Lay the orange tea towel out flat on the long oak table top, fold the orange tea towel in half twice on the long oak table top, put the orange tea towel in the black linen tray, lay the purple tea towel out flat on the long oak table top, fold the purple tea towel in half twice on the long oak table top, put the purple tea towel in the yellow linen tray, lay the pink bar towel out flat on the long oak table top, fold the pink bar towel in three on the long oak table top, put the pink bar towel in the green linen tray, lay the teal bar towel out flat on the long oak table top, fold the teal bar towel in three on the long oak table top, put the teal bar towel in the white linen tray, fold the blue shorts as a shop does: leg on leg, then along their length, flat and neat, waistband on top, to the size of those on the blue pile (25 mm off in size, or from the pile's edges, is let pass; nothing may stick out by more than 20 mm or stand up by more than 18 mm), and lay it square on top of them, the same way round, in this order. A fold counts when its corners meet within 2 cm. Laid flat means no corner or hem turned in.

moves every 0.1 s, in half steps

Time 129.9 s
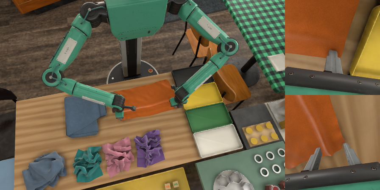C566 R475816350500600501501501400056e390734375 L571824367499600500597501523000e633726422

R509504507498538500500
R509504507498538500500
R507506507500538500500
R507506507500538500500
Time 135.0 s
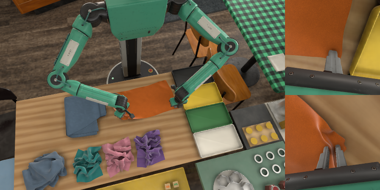C566 R478825352500600499447499415016e393741376 L571824367499600500597501523000e633726422

hold
R498502504500500500497
hold
R500504502500500500497
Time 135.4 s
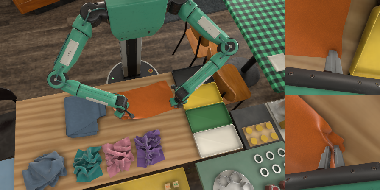C566 R478825352500600499447499415011e393741377 L571824367499600500597501523000e633726422

hold
R498502504500500500497
hold
hold
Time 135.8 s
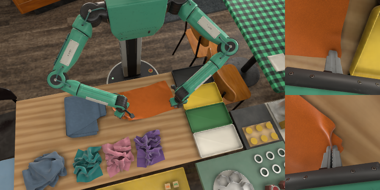C566 R478825352500600499447499415002e393741377 L571824367499600500597501523000e633726422

hold
hold
R498504502502500502507
hold
hold
R498504502500500500500
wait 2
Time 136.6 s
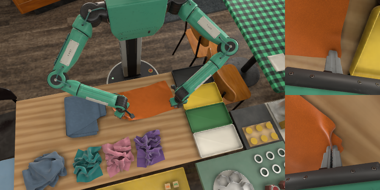C566 R478825352500600500448500415002e393741376 L571824367499600500597501523000e633726422

R500490502
R500476502
R498466500
R498466500
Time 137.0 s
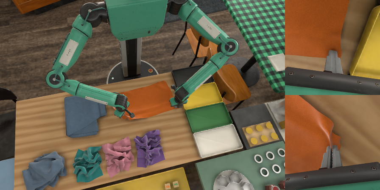C566 R478820352500600500448500415002e392740376 L571824367499600500597501523000e633726422

R498476502
hold
hold
hold
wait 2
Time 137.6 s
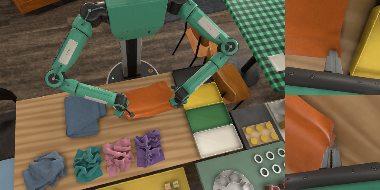C566 R478818352500600500447500415002e391738376 L571824367499600500597501523000e633726422

R498506498
R498512496
R498514496
R496512498
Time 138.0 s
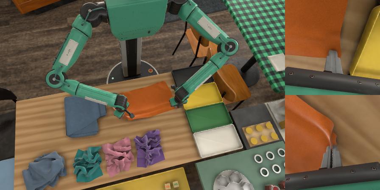C566 R478820351500600500448500415002e392739376 L571824367499600500597501523000e633726422

R494510495
R493508491
R491506489
R491504489
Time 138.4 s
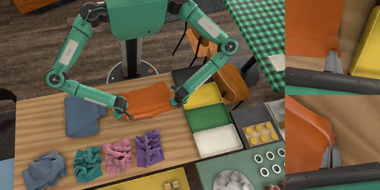C566 R476822349500600500448500415002e392740376 L571824367499600500597501523000e633726422

R491504491
R493506491
R493504493
Re502494496
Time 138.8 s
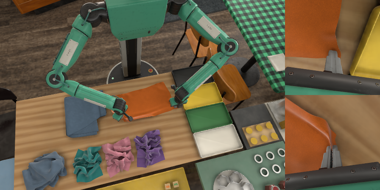C566 R476824347500600500448500415002e392740377 L570824367499600500597501523000e633726422

hold
hold
hold
R498486504
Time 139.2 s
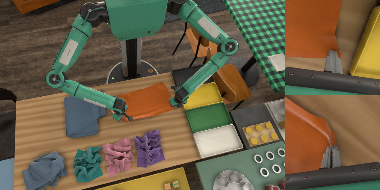C566 R476823347500600500448500415002e392739376 L570824367499600500597501523000e633726422

R499476506
R499470506
R501472506
R502482504
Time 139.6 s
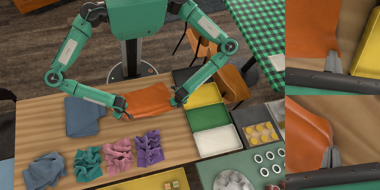C566 R476818348500600500448500415002e391737376 L570824367499600500597501523000e633726422

R498492502
R498496502
hold
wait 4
R498498502500500500540
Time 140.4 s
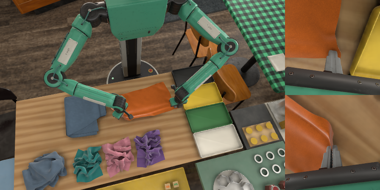C566 R476818349500600500448500415002e391737376 L570824367499600500597501523000e633726422

R498498502500500500540
R498498500500500502540
R502498502500500502540
R502498502500500500525
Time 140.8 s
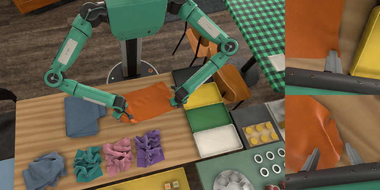C566 R476818349499600500448500415070e391737376 L570824367499600500597501523000e633726422

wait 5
R502498502
hold
R502498500
hold
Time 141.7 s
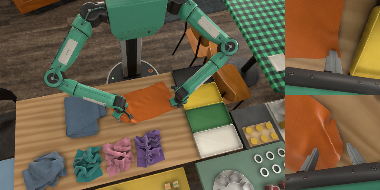C566 R476818348499600500448500415069e391737376 L571824367499600500597501523000e633726422

hold
R504474504
R506452505
R508442505
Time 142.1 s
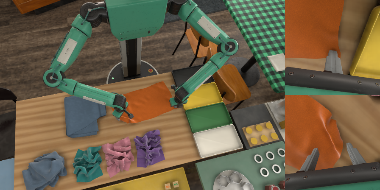C566 R477812349500600500448500415069e390735375 L571824367499600500597501523000e633726422

R508444505
R508444505
R506448505
R504468502
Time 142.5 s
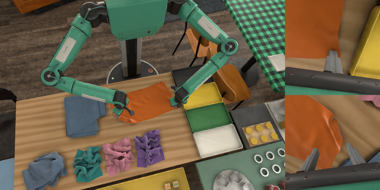C566 R478801349500600500448500415069e390731374 L571824367499600500597501523000e633726422

R502488502
hold
hold
R499496506500488500460 L502482504
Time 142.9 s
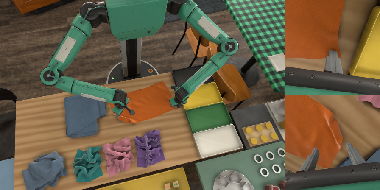C566 R478800349500600500448500414069e390730374 L571824367499600500597501523000e633726422

R499492510500474500460 L502460504
R499490514500466500460 L497456508
R499492514500464500462 L493466513
R497496514500464500500e498488496 L492474515
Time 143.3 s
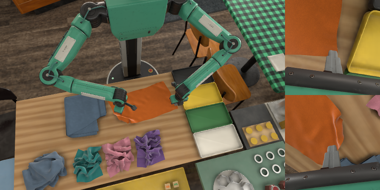C566 R478798352500600500471500404000e389729374 L570816369499600500597501523000e635722423

R499496512500464500500 L493476513e502484498
R499496512500462500500 L492478515
R499494512500462500500 L492478515
R499498514500464500500 L490478515
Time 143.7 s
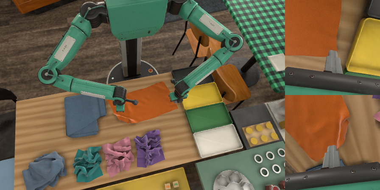C566 R478798354499600500499500400000e388727374 L568812372499600500597501523000e636719424

R499496514500464500500 L491474513
R499498514500464500500 L490476515
R499496514500464500500 L492478515
R499496514500464500500 L492478515
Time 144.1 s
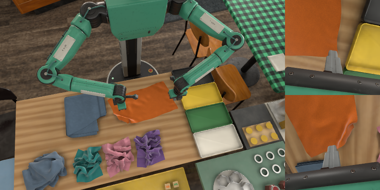C566 R477797357499600500526500403000e388726374 L567807374499600500597501523000e637717424

R499496514500464500500 L492478515
R499496514500464500500 L492476517
R499494514500464500500 L492476515
R499496514500464500500 L492476515
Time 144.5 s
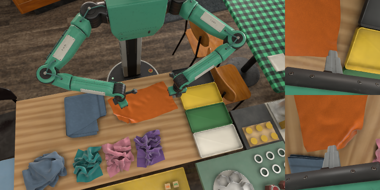C566 R477797359500600500551500414000e387725374 L565802377499600500597501523000e638715425

R501498514500464500500 L494478516
R499498514500462500500 L496484518
R499496514500462500500 L500490518
R498496516500462500500 L504492520
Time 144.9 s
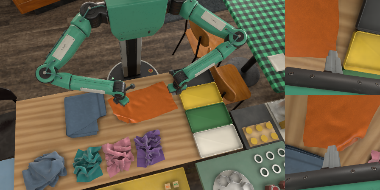C566 R477796362500600499573500432000e386724374 L565799381499600500597501523000e639713427

R498496516500462500500 L506492521
R498498516500462500500 L506494521
R499498514500464500500 L504494520
R499496514500464500500e502488496 L504494519
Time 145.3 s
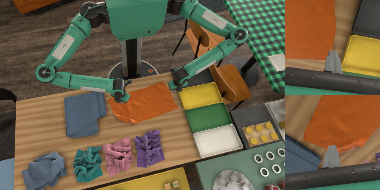C566 R477796365500600499589500455000e386723374 L566798385499600500597501523000e642713430

R499496514500462500500 L504492519
R499496514500462502500 L504492519
R496498516500462502500 L504492519
R496498516500462500500 L506494521
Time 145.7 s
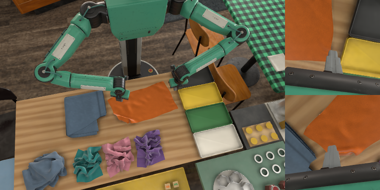C566 R476796368499600499598500482000e386721374 L567797388499600500597501523000e643712432

R499498514500464500500 L506494521
R499498514500464500500 L504494520
R497498514500462500500 L504492520
R497496514500462500500 L506492521
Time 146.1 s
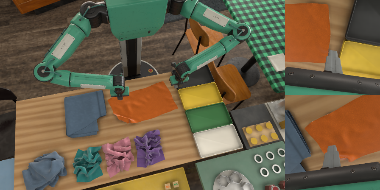C566 R476796370500600499600500510000e386720374 L568796392499600500597501523000e645711435

R499496514500466500500 L504492519
R499498512500478500500 L503496510
hold
hold
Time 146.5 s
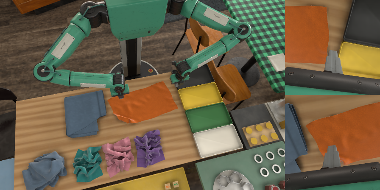C566 R476795372500600499597500523000e385719374 L569795394499600500597501523000e646711437

hold
hold
L498498504
hold
L498496502
